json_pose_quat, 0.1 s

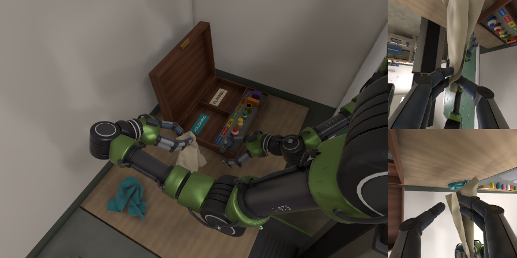R 374 -43 158, 71 52 -47, -59 81 0, 26, tips 0 -22 146, 12 21 147, -12 21 146. L 461 67 332, -76 -44 -47, 50 -87 0, 0, tips 0 8 147, 12 -5 148, -12 -5 148. Base. Camera 190 446 983, 33 -52 -79, -87 -50 -3
{"right": {"position": [0.374, -0.043, 0.158], "rotation": [0.490, -0.264, 0.815, 0.160], "gripper": 0.026, "thumb": [0.000, -0.022, 0.146], "index": [0.012, 0.021, 0.147], "middle": [-0.012, 0.021, 0.146]}, "left": {"position": [0.461, 0.067, 0.332], "rotation": [0.134, 0.829, 0.223, -0.496], "gripper": 0.000, "thumb": [0.000, 0.008, 0.147], "index": [0.012, -0.005, 0.148], "middle": [-0.012, -0.005, 0.148]}, "base": [0.000, 0.000, 0.000]}

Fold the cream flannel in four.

{"right": {"position": [0.375, -0.042, 0.158], "rotation": [0.489, -0.268, 0.814, 0.163], "gripper": 0.033, "thumb": [0.000, -0.027, 0.146], "index": [0.012, 0.026, 0.147], "middle": [-0.012, 0.026, 0.146]}, "left": {"thumb": [0.000, -0.003, 0.142], "index": [0.012, 0.005, 0.144], "middle": [-0.012, 0.005, 0.144]}}
